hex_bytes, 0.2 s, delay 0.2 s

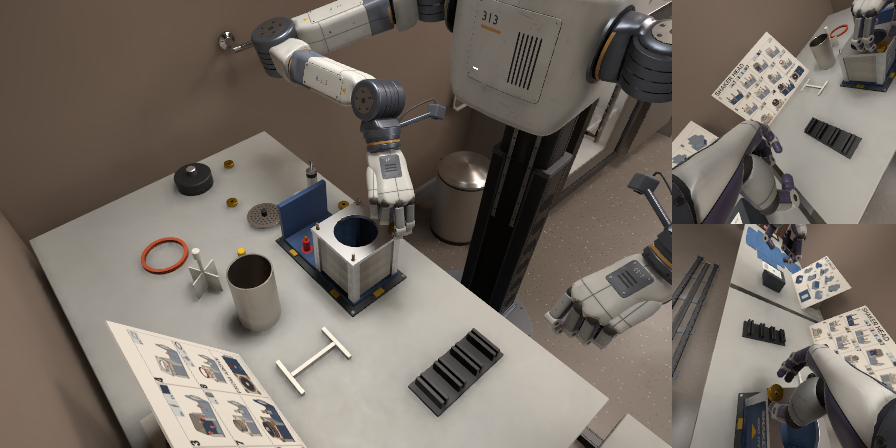R 90 632 624, 0 100 0, 17 0 -98, 36, tips 15 21 125, 24 72 125, 7 73 125, -10 40 66, -22 39 60. L 315 580 359, 0 100 0, 97 0 25, 20, tips 17 -23 106, 17 -72 108, 6 -44 74, -10 -40 66, -22 -39 59. Base. Camera 1678, -2 71 70, 100 3 0

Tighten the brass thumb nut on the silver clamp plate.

8017FA81F800800800A0E800800800800800800800800800800800800800800800800800800800800800CB1800800800800800800800800800800800800800800800800800800
